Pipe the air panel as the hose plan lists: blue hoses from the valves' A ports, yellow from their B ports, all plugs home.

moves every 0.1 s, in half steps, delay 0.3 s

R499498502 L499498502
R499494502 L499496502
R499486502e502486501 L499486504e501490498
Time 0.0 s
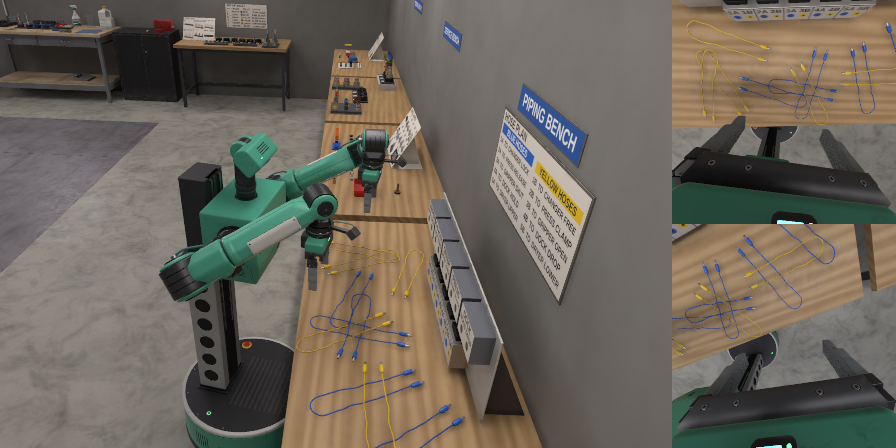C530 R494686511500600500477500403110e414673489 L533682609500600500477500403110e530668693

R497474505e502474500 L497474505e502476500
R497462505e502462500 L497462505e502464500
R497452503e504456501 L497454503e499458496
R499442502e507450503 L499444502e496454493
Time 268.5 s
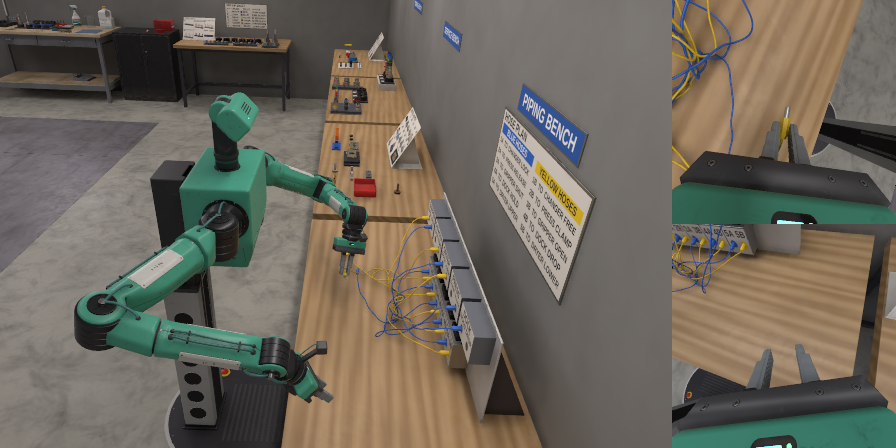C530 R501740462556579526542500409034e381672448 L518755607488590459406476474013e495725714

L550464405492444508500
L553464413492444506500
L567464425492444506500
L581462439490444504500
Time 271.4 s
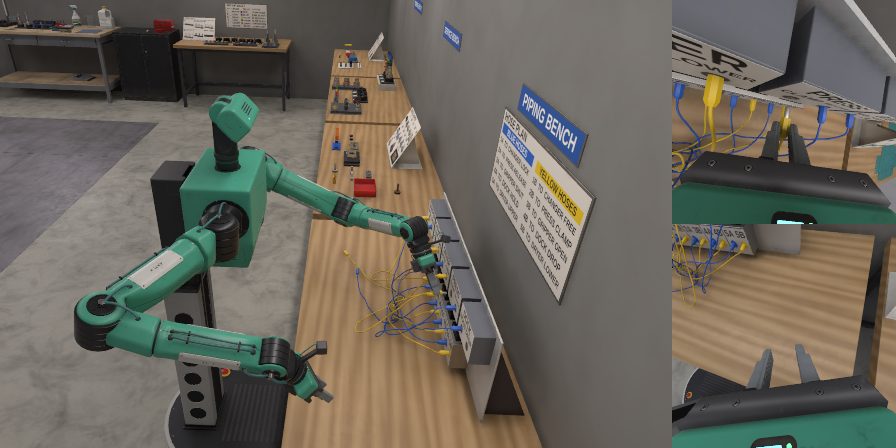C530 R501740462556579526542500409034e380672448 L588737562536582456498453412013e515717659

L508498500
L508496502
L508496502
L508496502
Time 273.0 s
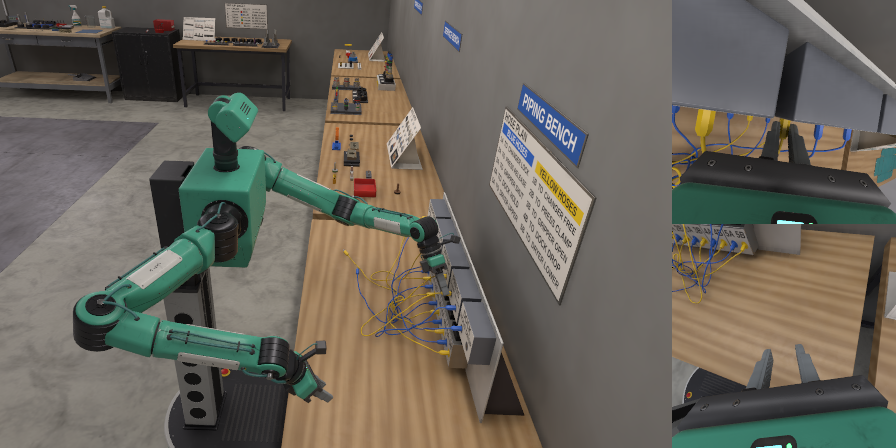C530 R501740462556579526542500409034e381672448 L595737561535583456498453412013e517713654

hold
hold
hold
hold
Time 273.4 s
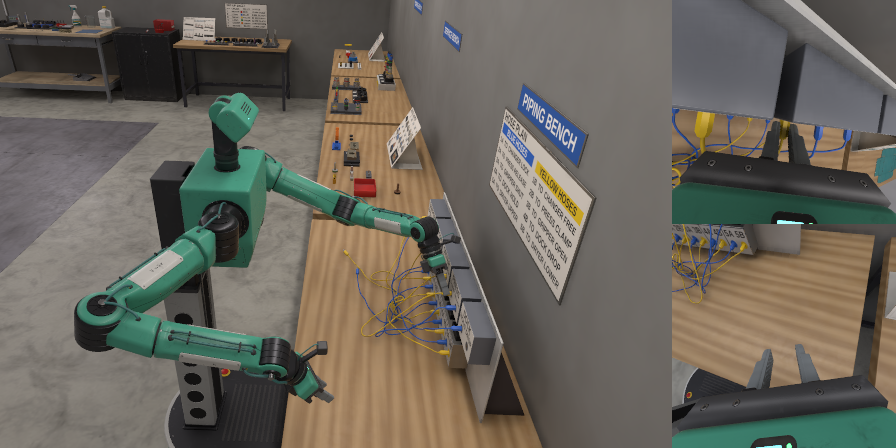C530 R501740462556579526542500409034e381672448 L595737561535582456498453412013e517713655

L498498502500500500500
hold
hold
hold
L498498502500500500520
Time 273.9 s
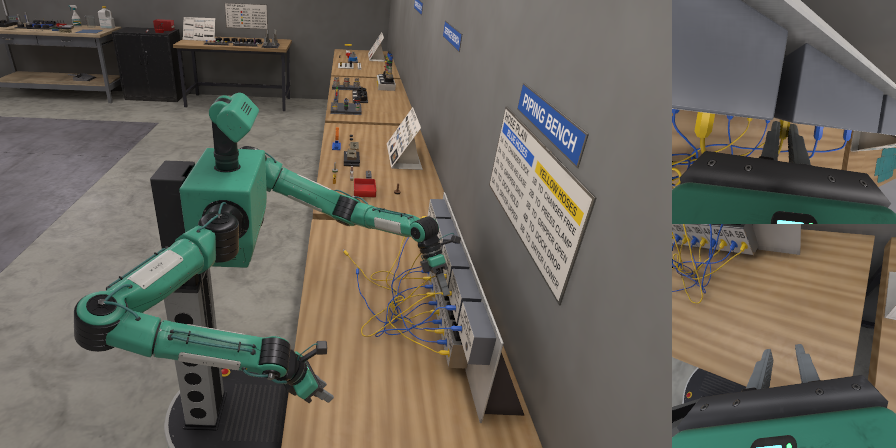C530 R501740462556579526542500409034e380672448 L595737561535583456498453412013e517713655

hold
hold
hold
L496496502
L486490504500500498500
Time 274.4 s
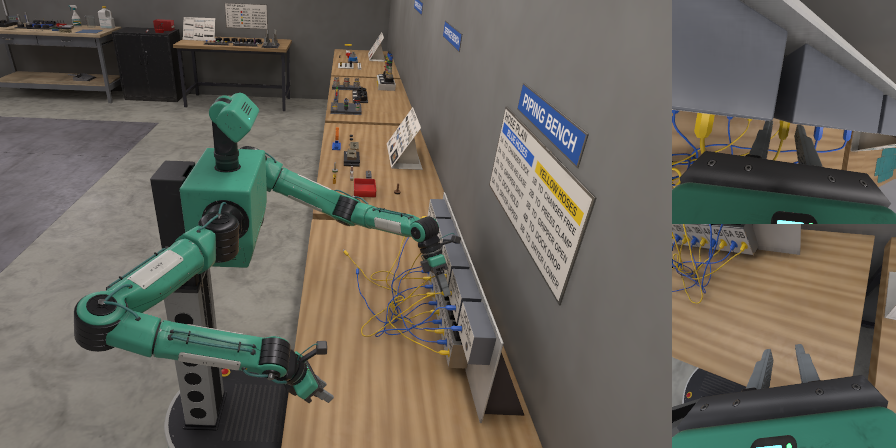C530 R501740462556579526542500409034e380672448 L595737561535583456498453412033e517713654

L472482504
L450470507
L434462513500500498500
L429470545502500496500
L429484579506502496500
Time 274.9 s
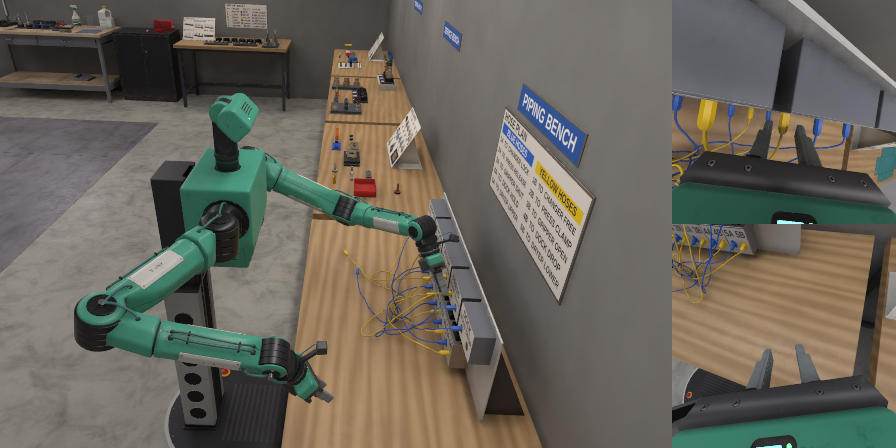C530 R501740462556579526542500409034e380672448 L591734561536582456498453412033e516715658

L434498605510504496500e484522600
L440506615512506494500e478518606
L446512621512506494500e472514608
L448510621512506494500
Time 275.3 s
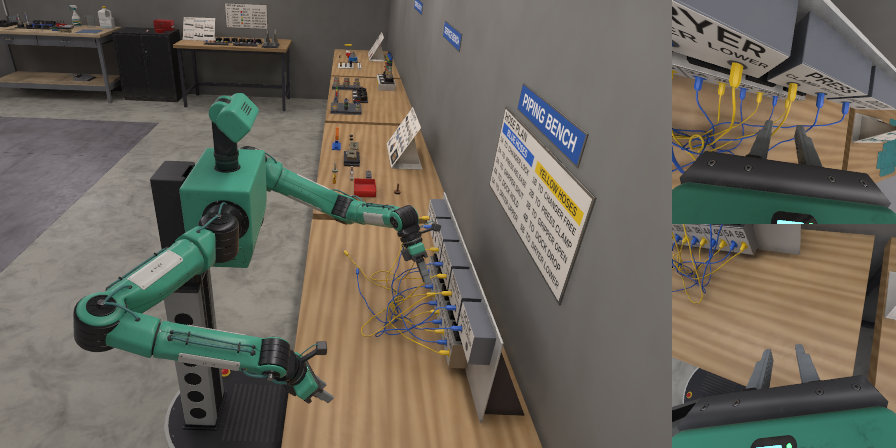C530 R501740462556579526542500409034e380672448 L575729575538583459495457410033e513720674

L446510623512506494500
L444508621512506494500
L446508623510506494500
L448508623510506494500
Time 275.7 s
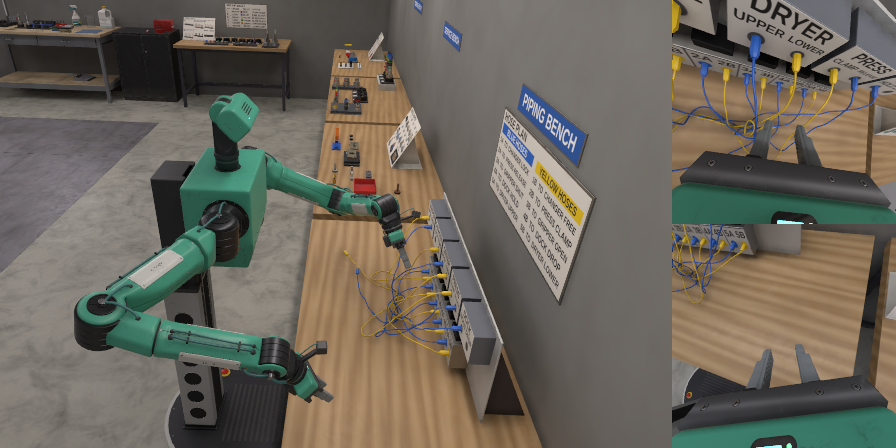C530 R501740462556579526542500409034e380672448 L565732597541584464490464407033e505723698

L448510623512506492500e430482613
L446510621512506492500
L444510619510506492500
L444508619510506492500
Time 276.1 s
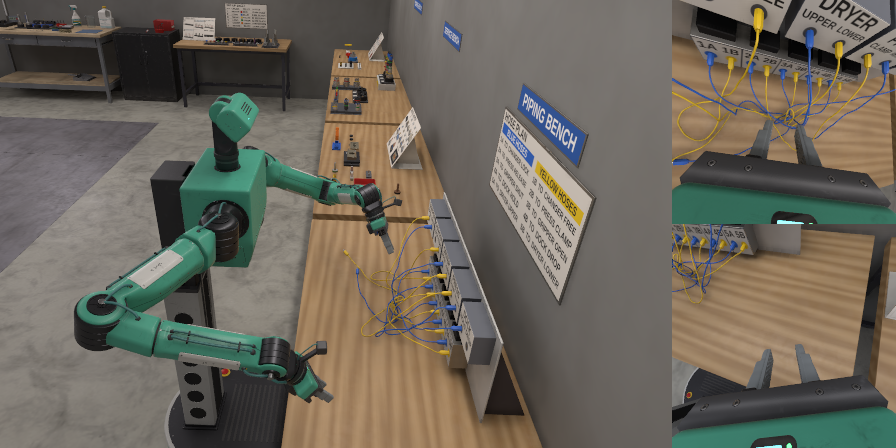C530 R501740462556579526542500409034e380672448 L554734622544584468484472405033e491722721

L446508619510506492500
L446508621510508492500
L446506621510508492500
L446506621510506492500
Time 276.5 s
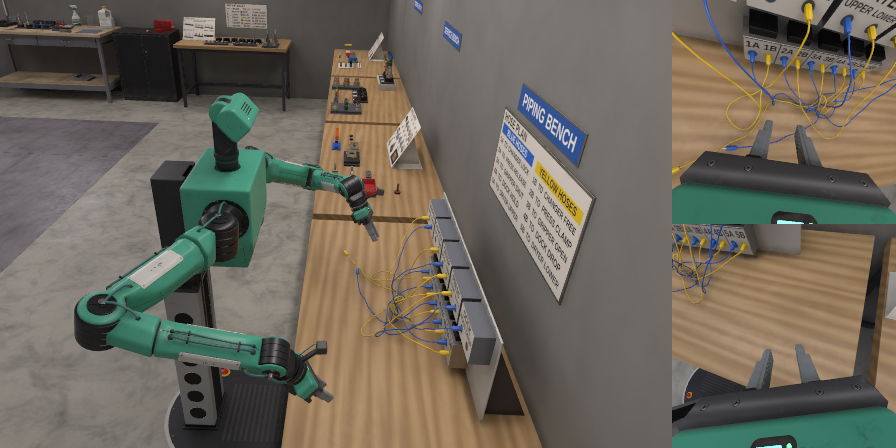C530 R501740462556579526542500409034e381672448 L542736647548583472479481404033e470714744

L448508617510506492500
L448510611510508492500
L452510603508506492500
L456506593508506492500
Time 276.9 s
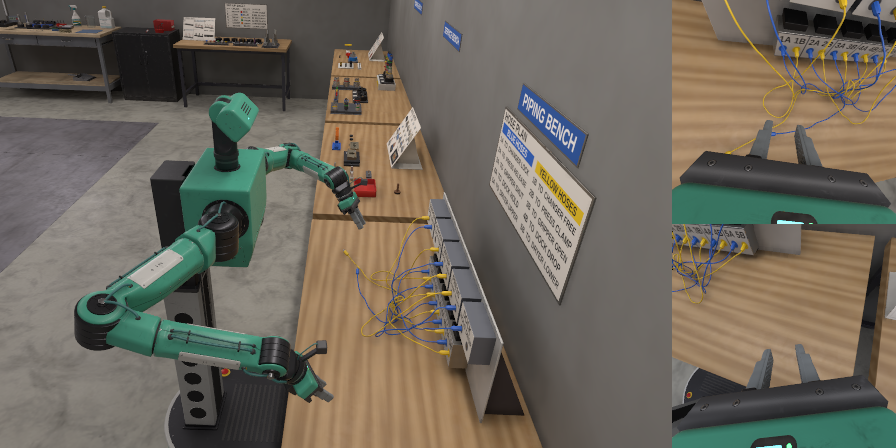C530 R501740463556579526542500409034e381672448 L529738675553582476472490404033e442691761

L463504577506506492500
L471502565504504494500e450416489
L477502550504502496500
L483502536
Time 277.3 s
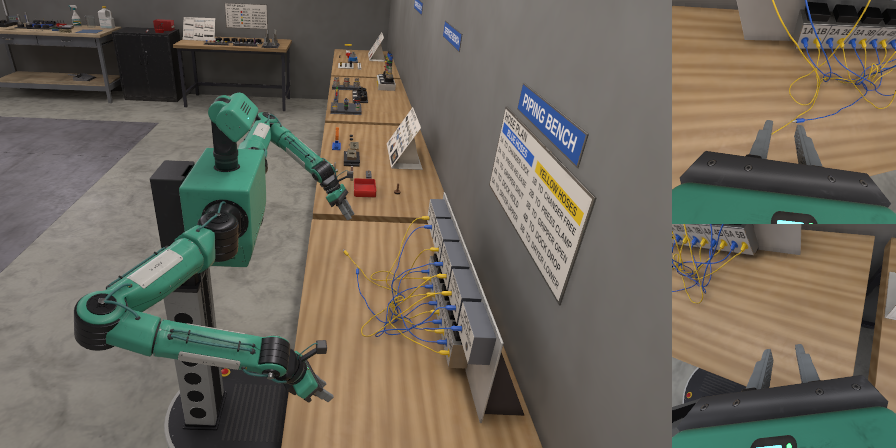C530 R501740463556579526542500409034e381672448 L521739693556580478468497405033e423661763

L488502520502502500500
hold
L500498500500500500500
hold
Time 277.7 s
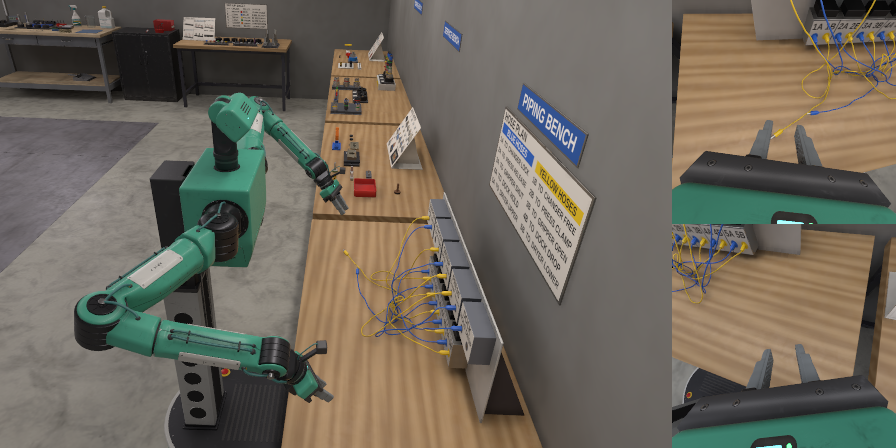C530 R501740463556579526542500409034e381672448 L516740702558579479466500406033e418652761

hold
B501507500
B502519500
L498502506 B504534500
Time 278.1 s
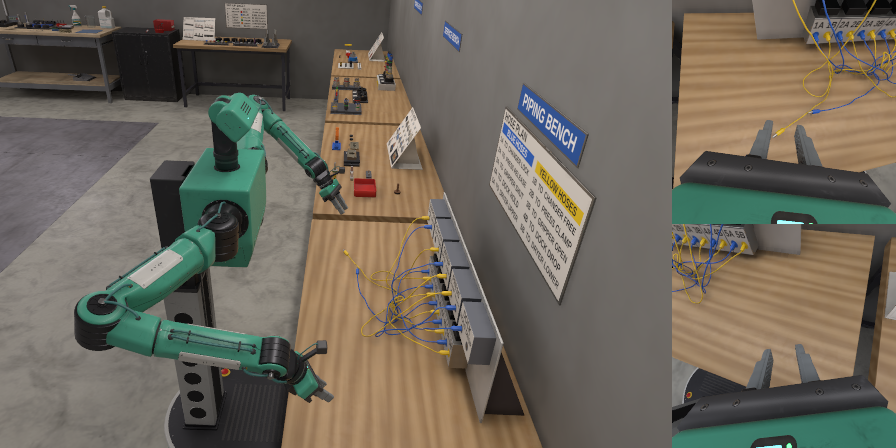C530 R501740463556579526542500409034e381672448 L516740702558579479466500406033e418652761

B505546500
B506555500
B507560500
B507559500
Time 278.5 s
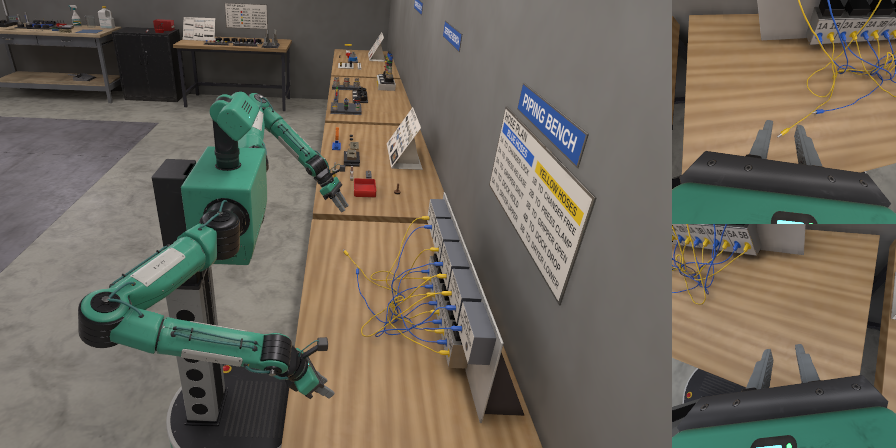C530 R502740471556579526542501409034e382672460 L517740711558579479466501406033e419652773

B506554500
B505546500
B504534500
B502520500
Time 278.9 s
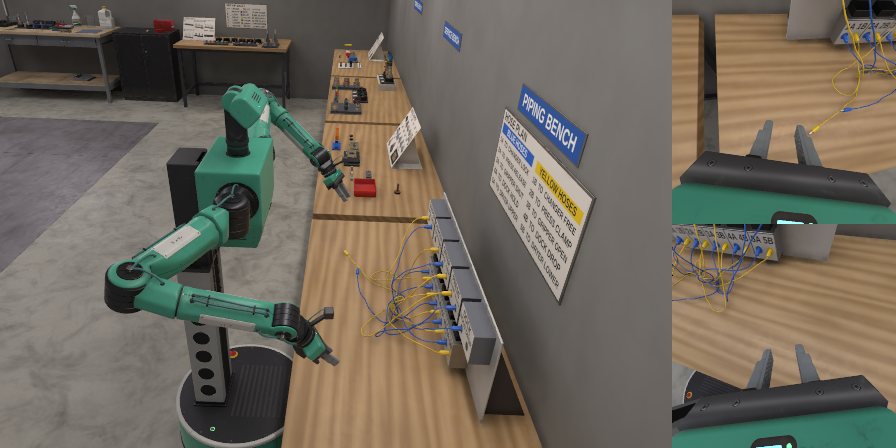C530 R506739498556579526542500409034e386672485 L521741738557579479466500406033e423652798

hold
hold
hold
hold
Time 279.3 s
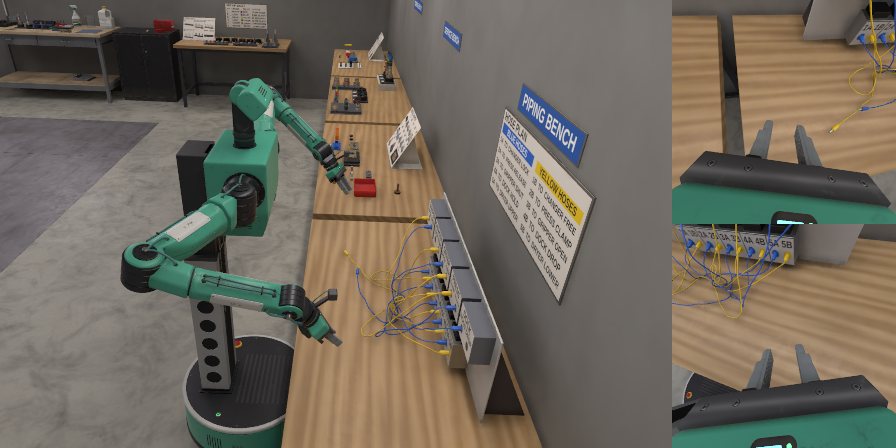C530 R507739511556579525542500409034e387672495 L522741751557579479466500406033e424652808

hold
hold
hold
hold
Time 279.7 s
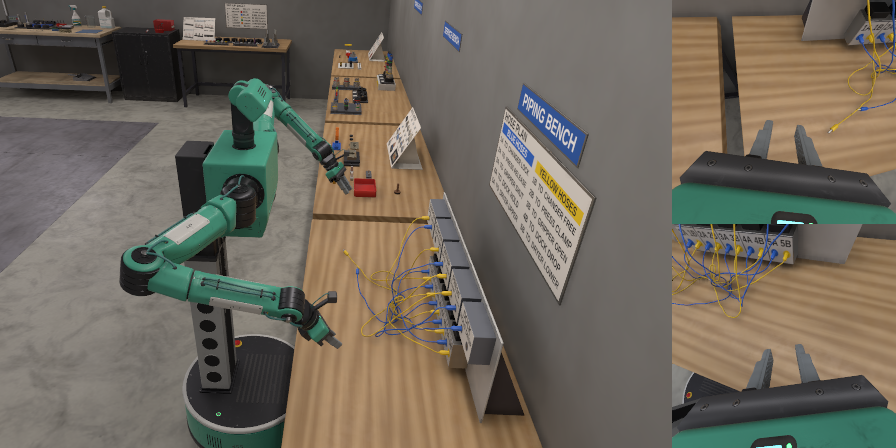C530 R507740509556579526542500409034e387672495 L522740749558579479466500406033e424652808

R498502516500496500500
R501506536500492502500
R503508562498486502500
R503510580498482502500
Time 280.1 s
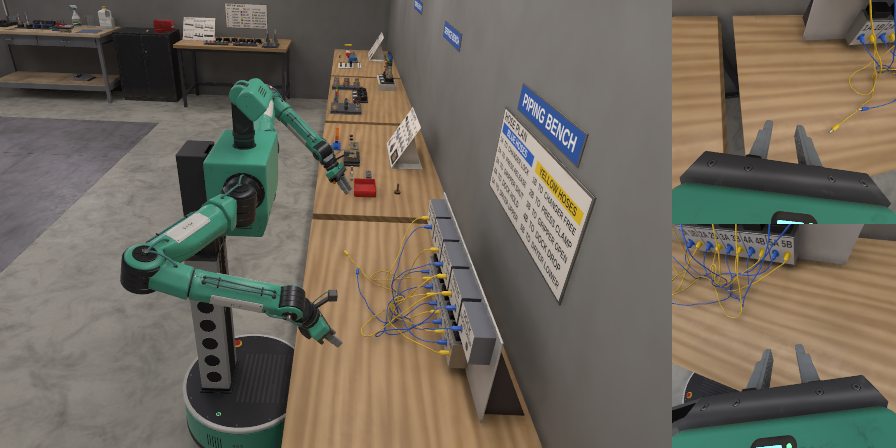C530 R507740511555579526543500410034e387672495 L522740749558579479466500406033e424652808

R506516600498476504500e544502481
R506520614498472504500e558504477
R508520624498470504500e576506475
R508520628498472504500e592508474
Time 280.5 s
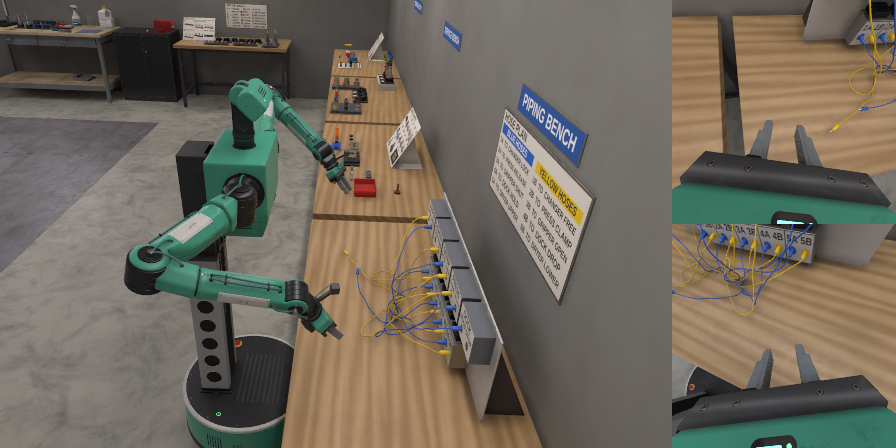C530 R508742524551580531552500415034e394671492 L522740750558579479466500406033e424652808

R508520630496470504500e604514474
R506520630496470502500
R506522628496470502500
R506522628496470504500
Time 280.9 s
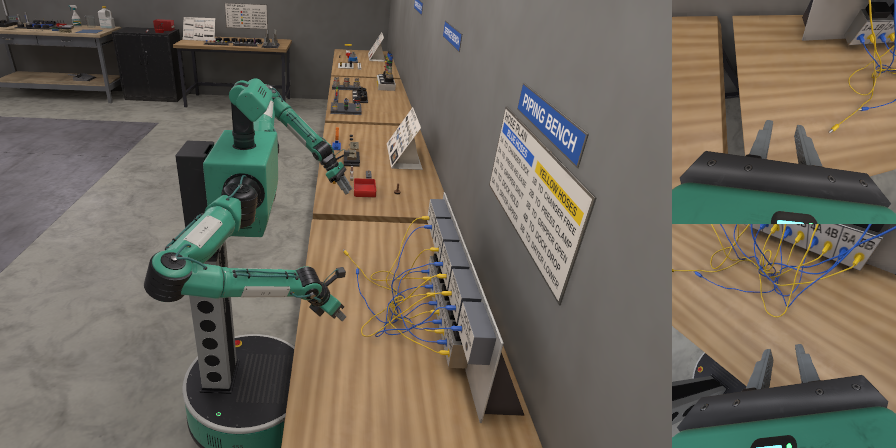C530 R510747550541582539569500427034e413673487 L522740749558579479466500406033e424652808

R508522628496470504500
R508520626496470502500e658526523
R506520624496470502500
R506518626496470502500
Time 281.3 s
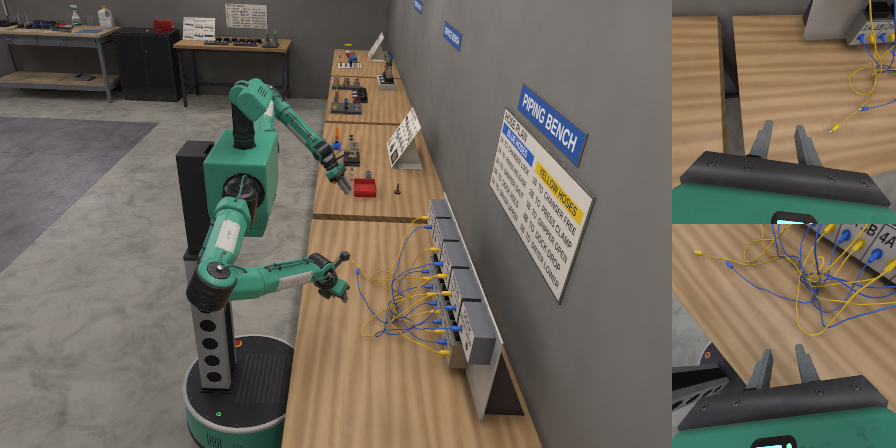C530 R511752578529585544583500445034e442679486 L522740749558579479466500406033e424652808

R506516628496470502500
R508512628496470500500
R508512628494468500500e644524598
R506510628494468500500e634518610
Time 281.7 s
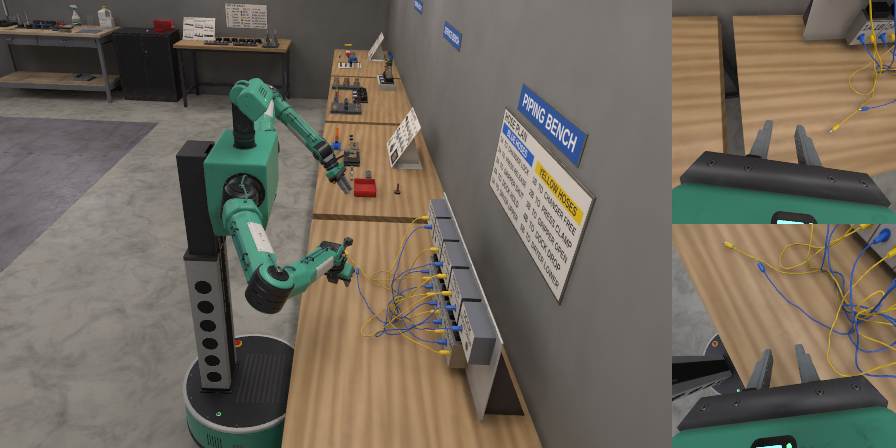C530 R513757605517587547593500464034e476685497 L522740750557579479466500406033e424652808

R506508626496470500500e618512616
R506510624496470500500
R508510624496470500500
R508510626496470500500
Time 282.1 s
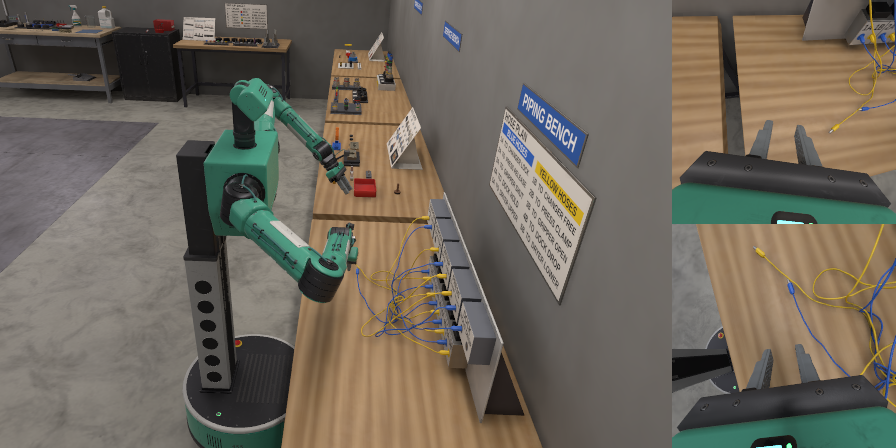C530 R515759632506589546599500487034e504690521 L522740750557579479466500406033e423652808

R508510624496470500500
R510510622496472498500e554502639
R510510622496472498500e542504639
R508510620496472498500e528512634
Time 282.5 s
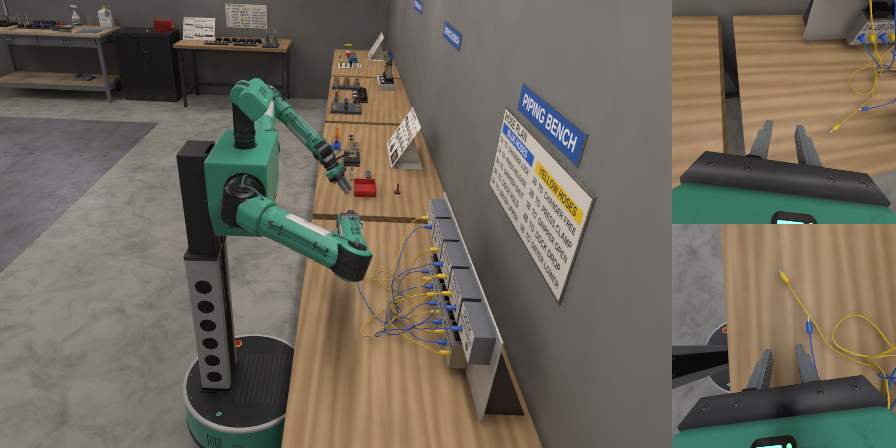C530 R517762660496590543600500509034e520693549 L522740750557579479466500406033e423652808

R506520604496474498500e514520618
R506532588496478496500e506522606
R505540564498484498500e497528580
R503542546500488498500e493530558
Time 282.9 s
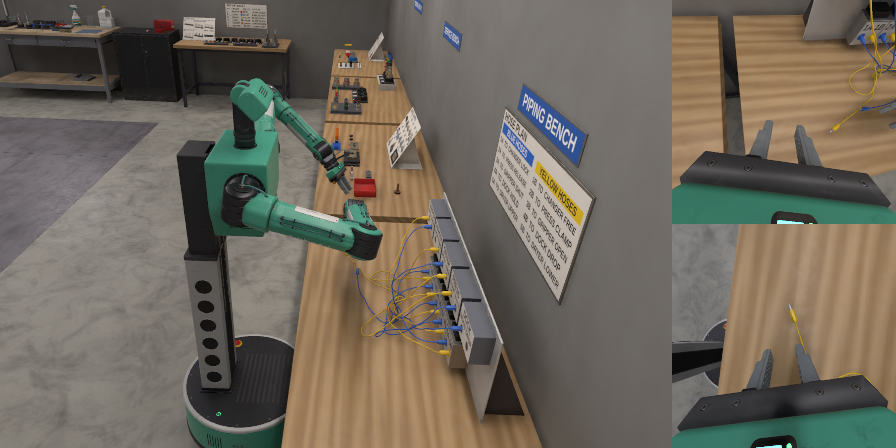C530 R519766688487592537595501532034e527695577 L522740750557579479466500406033e423652808

R502536524500494498500
R500526512500496498500
R500514504
hold
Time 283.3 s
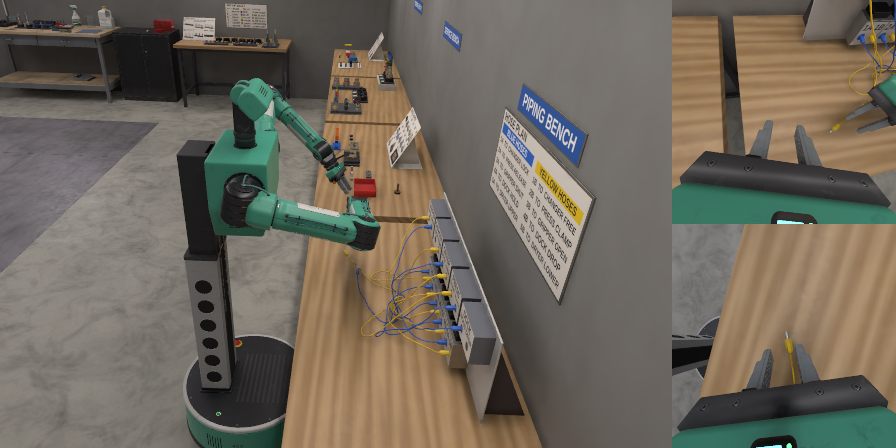C530 R520774700484593534591500541034e526700591 L522740750557579479466500406033e423652808

hold
R498498498
hold
hold
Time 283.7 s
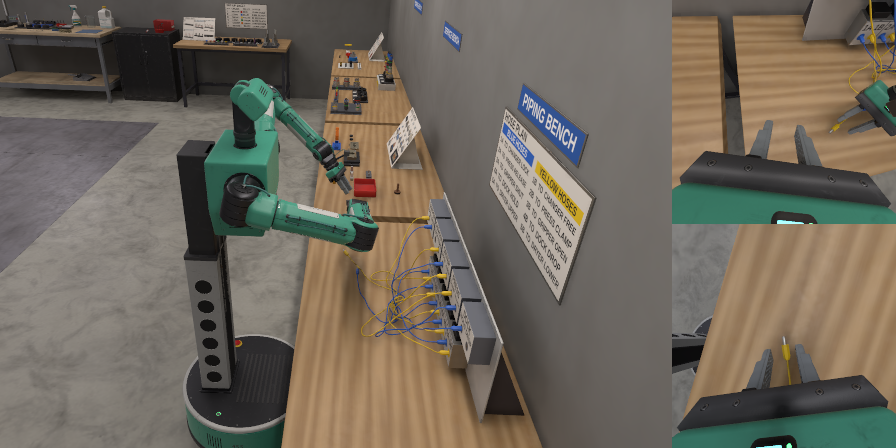C530 R520776700484593534591500542034e525701592 L522740750558579479466500406033e423652808

R498498496
hold
R498498496
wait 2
R498512496
R498526494500502500500
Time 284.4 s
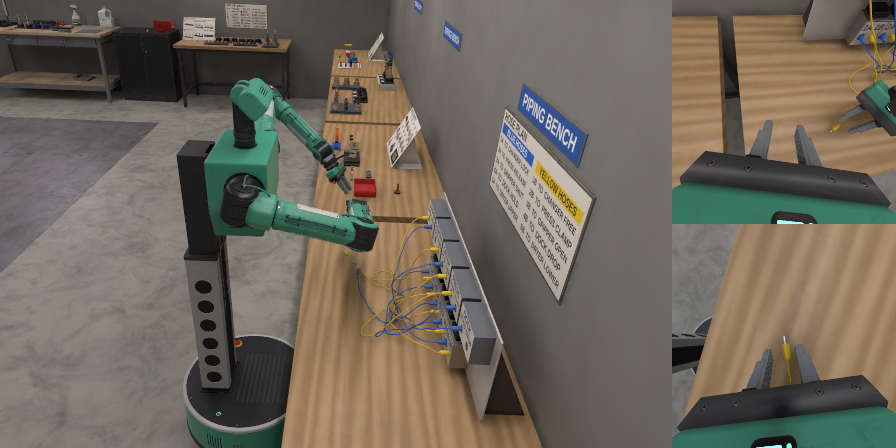C530 R520776700484593534591500542034e525701591 L522740750558579479466500406033e423652808

R500540492
R500548492500504500500
R500546494
R498538496e492522506
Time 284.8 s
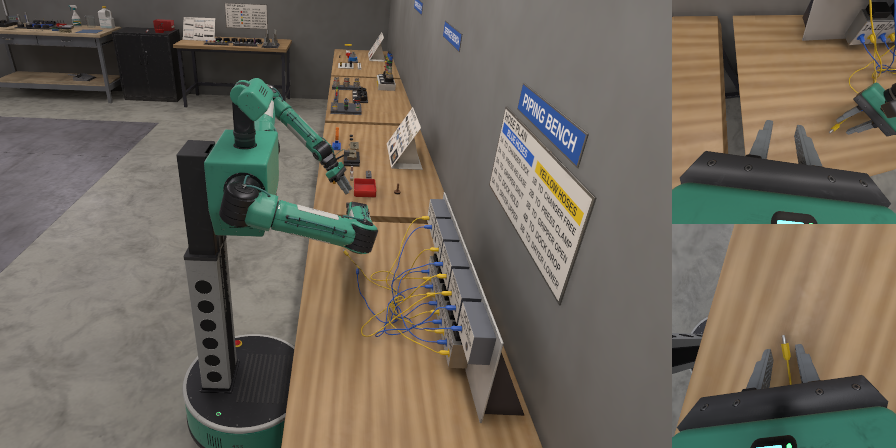C530 R520783699485593534591500541034e524704591 L522740750558579479466500406033e423652808

R498528496e496512508
R498522498
R498510498
hold
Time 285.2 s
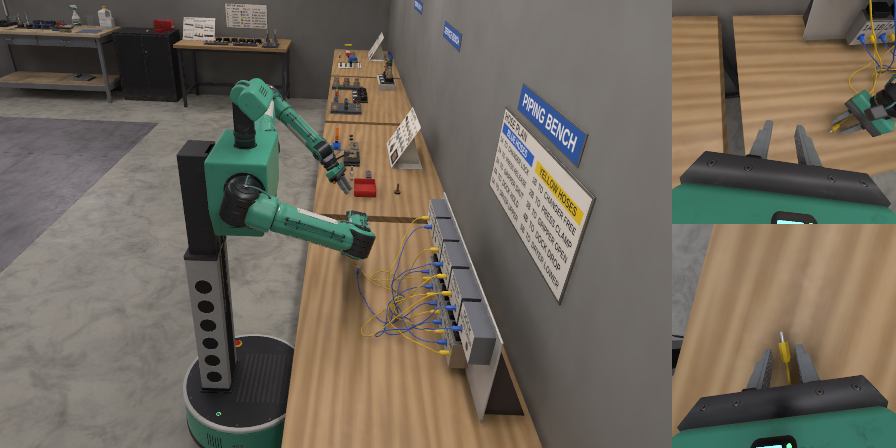C530 R520790699485593534592500540034e523709592 L522740750558579479466500406033e423652808

hold
R498504498500500500467
hold
hold
hold
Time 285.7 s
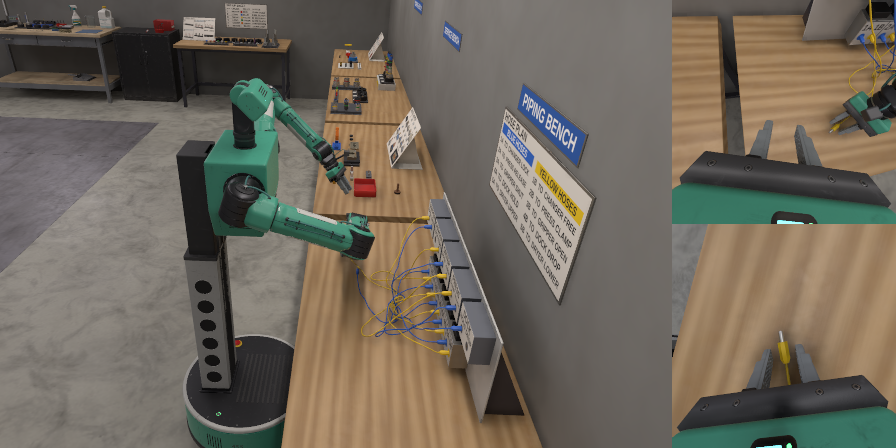C530 R520791699485593534592500540034e523709592 L522740750558579479466500406033e423652808

R496496498
R496480496
R500454490
R502430482500502500500
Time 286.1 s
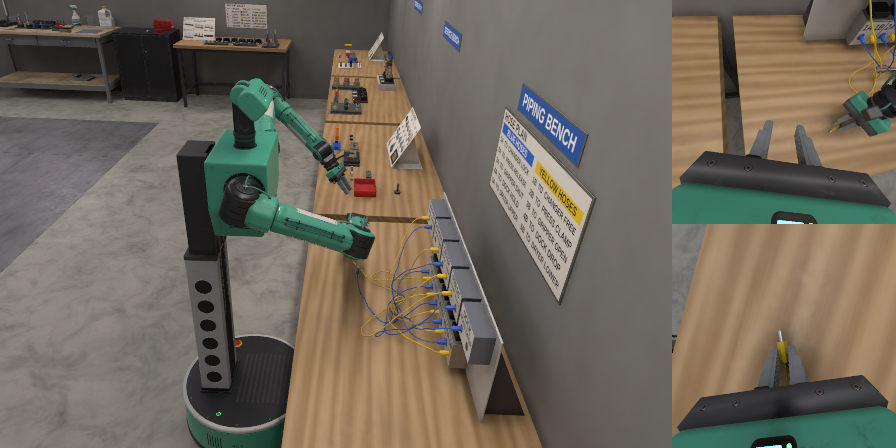C530 R520791698485593534592500540013e523709592 L522740750558579479466500406033e423652808

R495422460500508500500e515450456
R483426432500518500500e513446426
R474436404500526500500
R466448389500530500500
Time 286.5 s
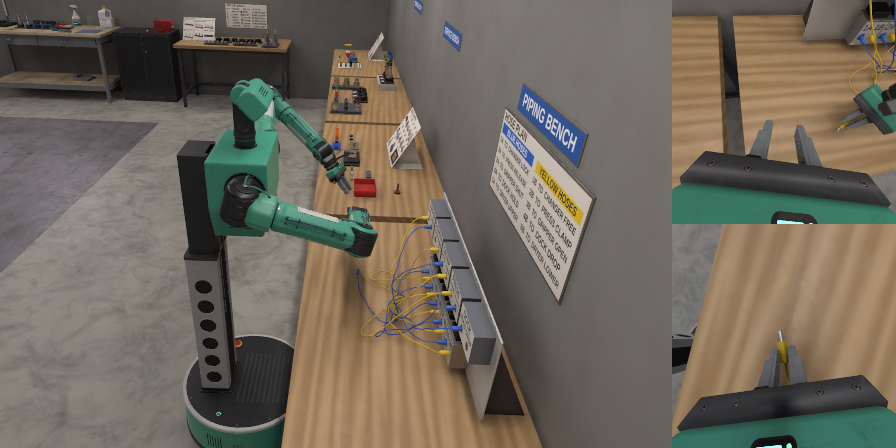C530 R520779694486593535593500537013e525702586 L522740750557579479466500406033e423652808

R462456383500532502500
R462460381500534502500
R468466381500534500500e464476381
R478472376500534500500e452476379
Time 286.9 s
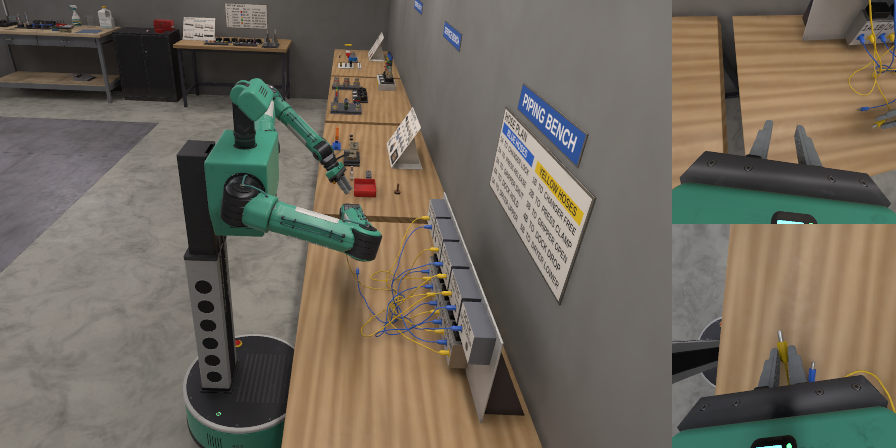C530 R515767672494593537599499517013e524694562 L522740750558579479466500406033e423652808

R490478372500534502500
R498486370498534502500
R504492368498536500500
R506492368500536500500e402480386
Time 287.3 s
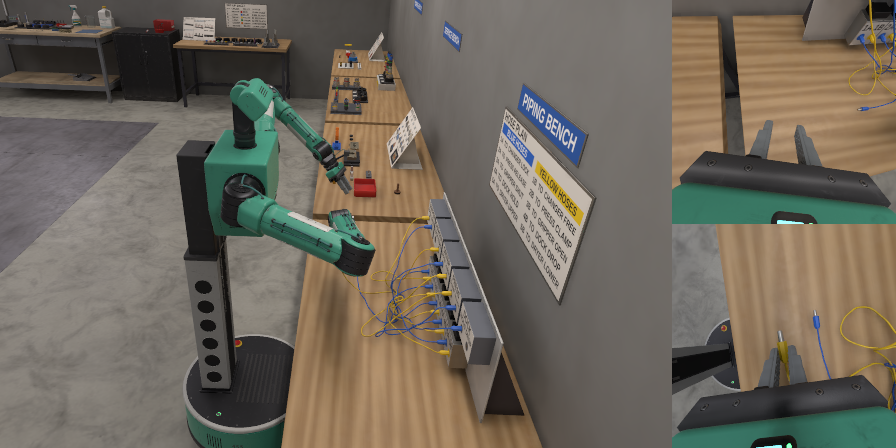C530 R510761647503592538600500492013e514689535 L522740750558579479466500406033e423652808

R506492366500534500500
R506490366498534500500
R506490368498534500500
R506490370500534500500
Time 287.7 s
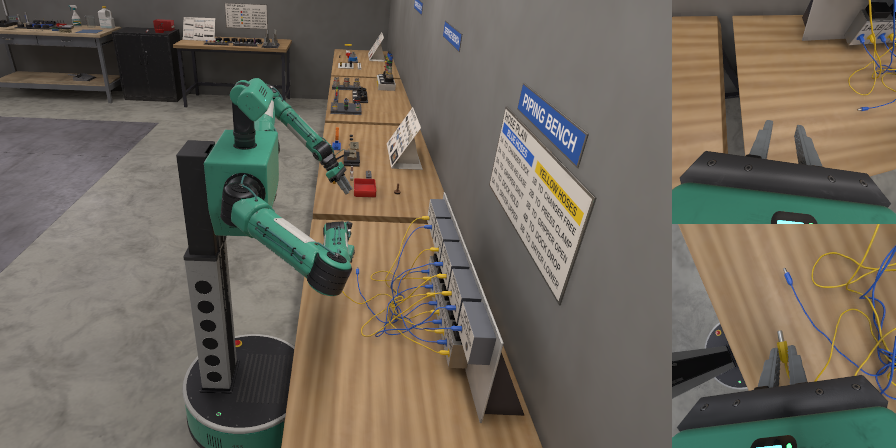C530 R512759619513593536594500467013e494686510 L522740750558579479466500406033e423652808

R510488374500534500500
R516486374500534500500
R528482376498536500500
R542476379498534500500
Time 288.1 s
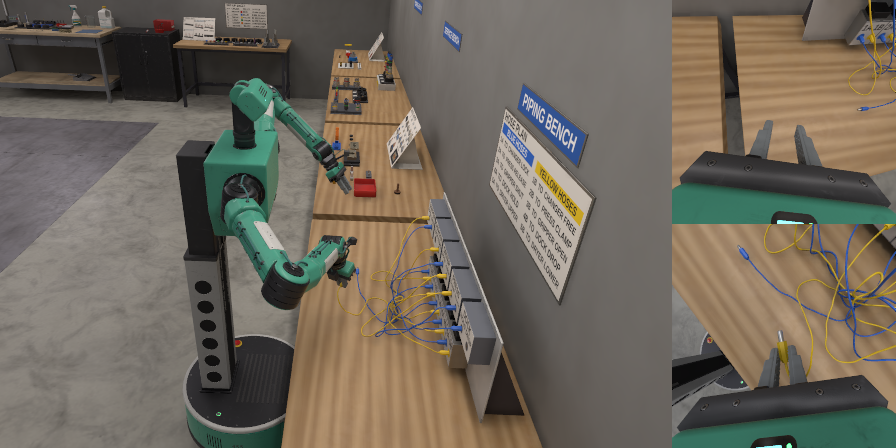C530 R514757591521593531583500444013e466681492 L522740750558579479466500406033e423652808

R550472383500534500500
R552470383500534500500
R552468383500534500500
R552466383498534500500
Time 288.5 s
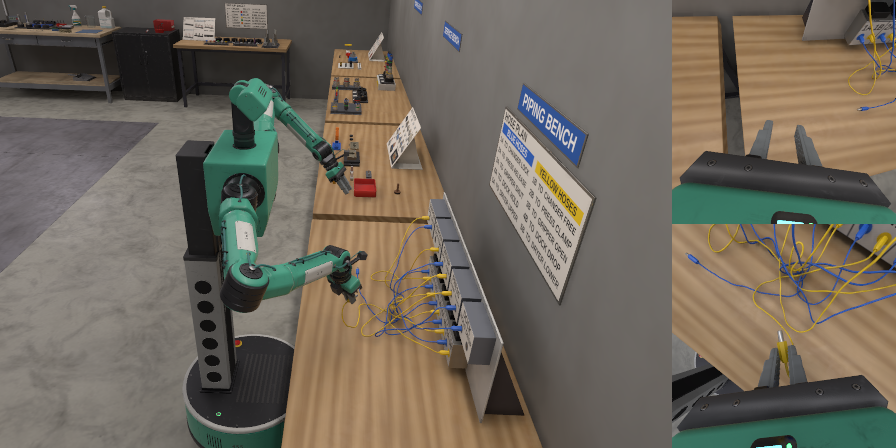C530 R523752566528593525566500425013e445677487 L522740750558579479466500406033e423652808

R548470389498534500500
R542472401498530498500
R535476415500524498500
R529482431500520500500
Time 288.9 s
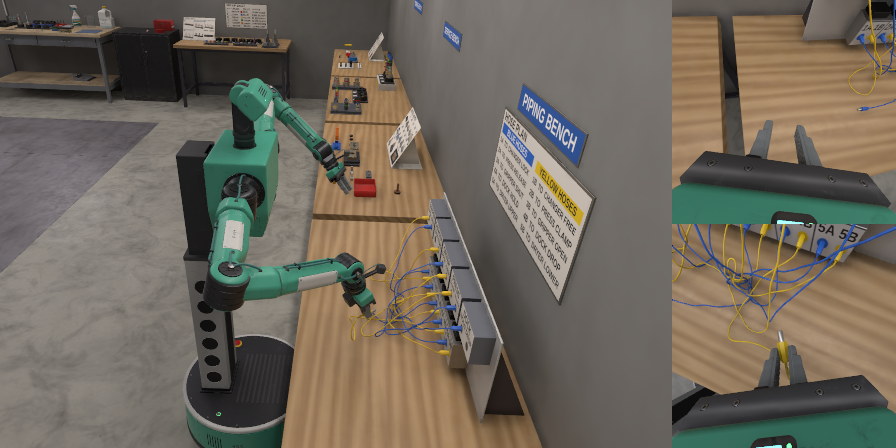C530 R534746541533593517546501411013e438676486 L522740749558579479466500406033e424652808

R525484446498516500500
R519488462498512500500
R510492478500508500500
R504496492
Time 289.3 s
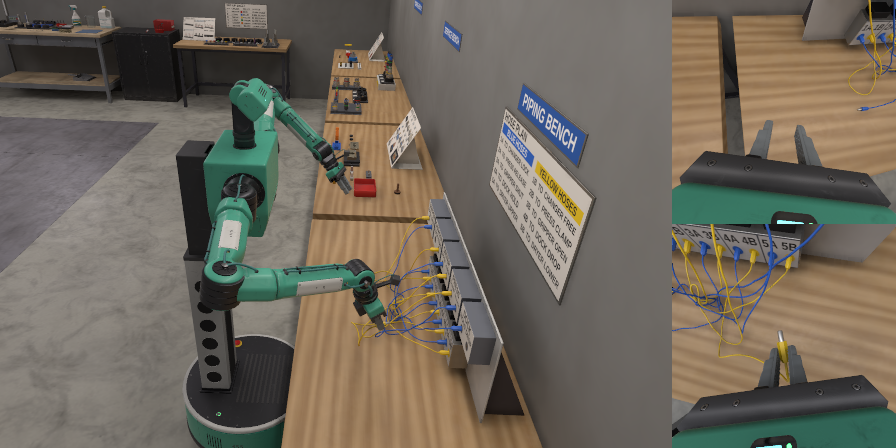C530 R541742526535593512531500405013e437676486 L522740749558579479466500406033e423652808

hold
R498498500
hold
hold
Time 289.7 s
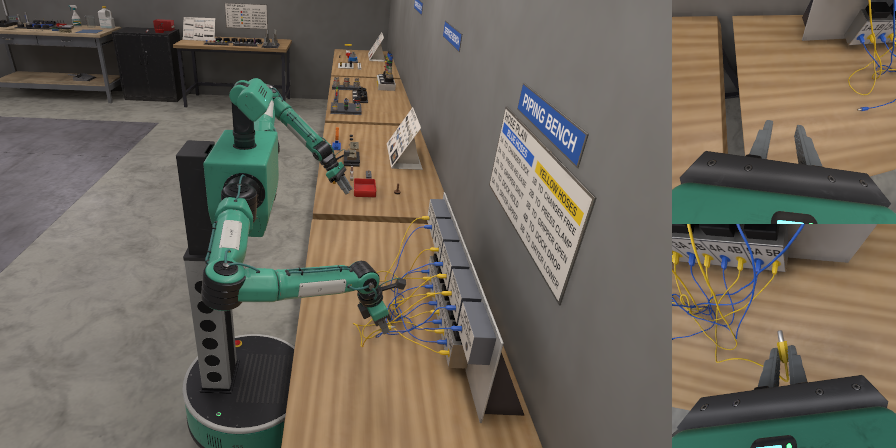C530 R543741523536593511528500404013e437676486 L522740749558579479466500406033e423652808

hold
R498498502
hold
R498498502
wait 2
R506494490500504500500
R516490478500508498500
R531484467500514498500
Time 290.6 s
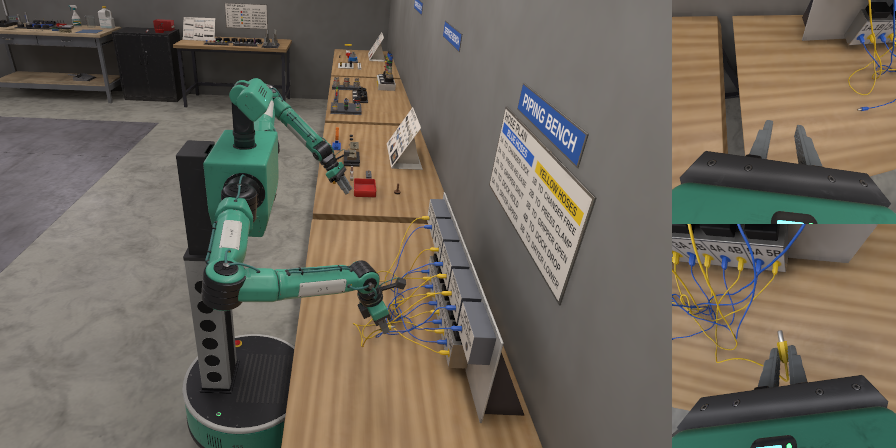C530 R543741523536593511528500404013e437676486 L522740749558579479466500406033e423652808

R545482459498518500500
R561478449498522500500
R573474441500526500500
R581474443500526500500
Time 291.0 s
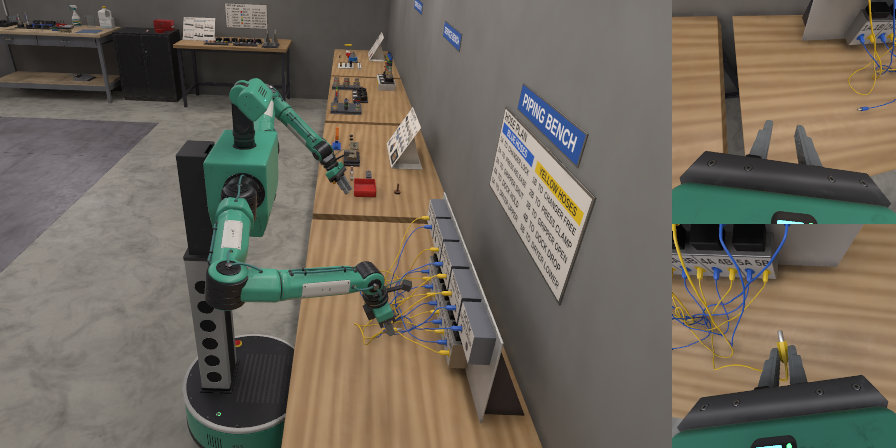C530 R550739517537593507519500402013e441676486 L522740749558579479466500406033e423652808

R585480449498522500500
R583492465498516498500
R576502481e574496521
R566508493e564496523
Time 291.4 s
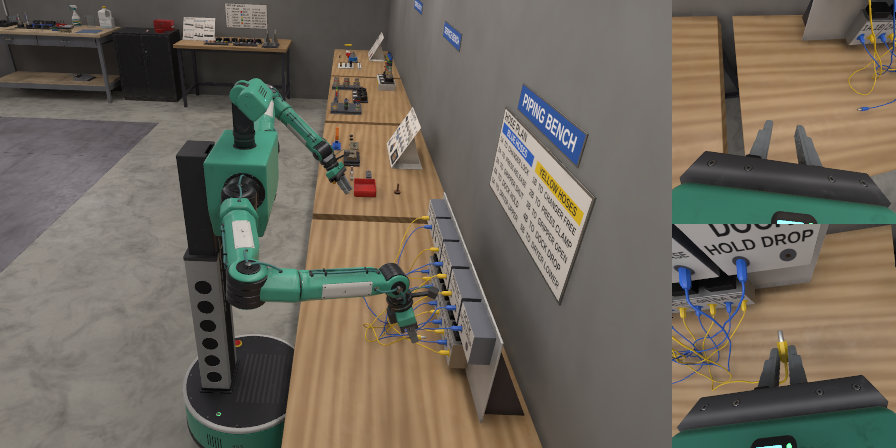C530 R567734505537593501502500400013e455676489 L522740749558579479466500406033e423652808

R552508497e554502521
R536508499e540508517
R526504500
hold
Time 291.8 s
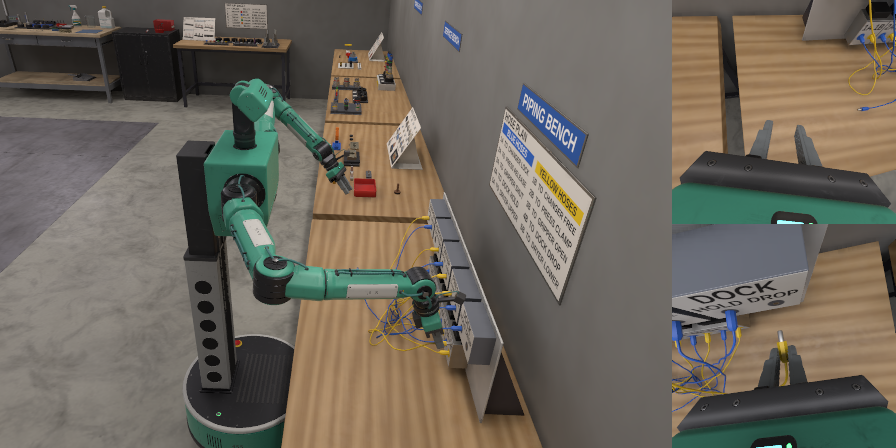C530 R582736502537593499498500400013e468676493 L522740750557579479466500406033e423652808

R502500500500502500500
hold
hold
hold
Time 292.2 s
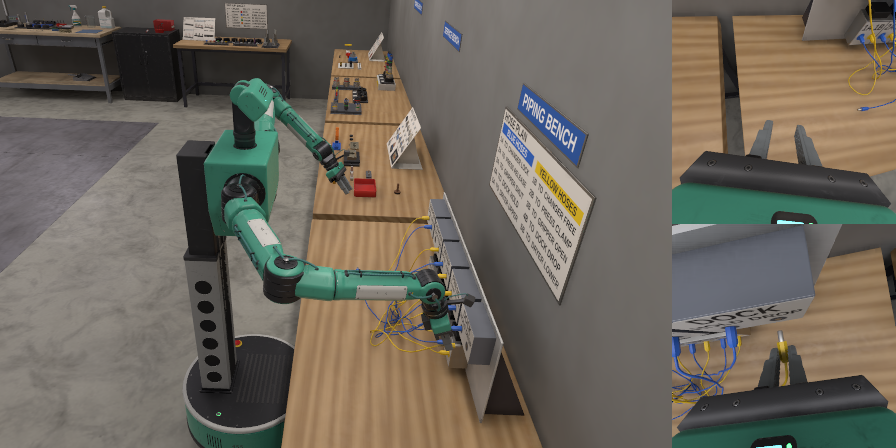C530 R585737502537593499497500400013e472677495 L522740749558579479466500406033e423652808

R500498502
R504498502
R506498500
R508498500
R508498500
R508498500
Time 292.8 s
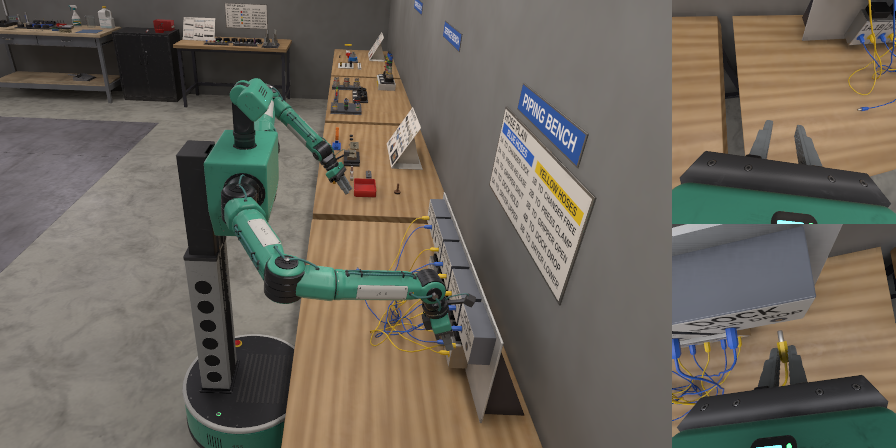C530 R586737503537593499497500400013e473677496 L522740749558579479466500406033e423652808

R508498500
R508498500
R508496500
R508496500
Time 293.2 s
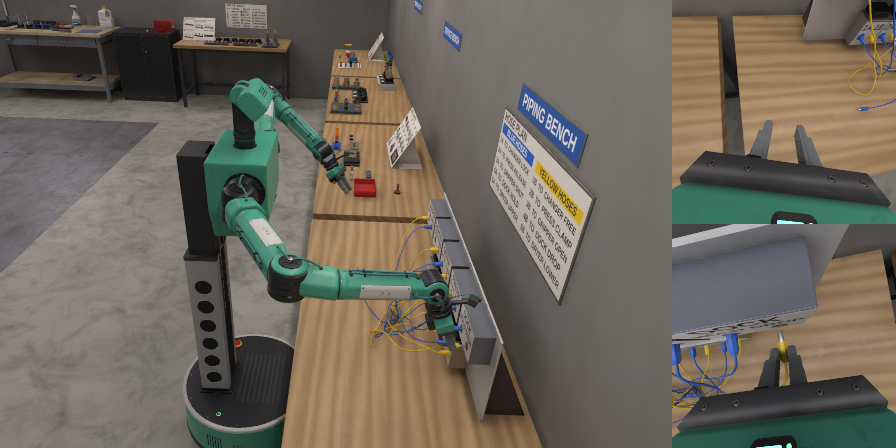C530 R588737502537593499497500400013e475677497 L522740749558579479466500406033e423652808

R508498500
R508498502
R510498502
R512498500
